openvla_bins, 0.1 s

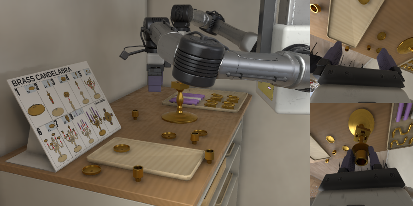R 111 -200 1446, -1 97 26, 41 -23 88, 37. L 3 -60 1094, -1 97 26, 6 -26 96, 94. Base. Camera 1321, 1 -97 -26

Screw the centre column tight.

128 128 128 128 83 116 101 128 128 128 128 128 128 255 128 128 128
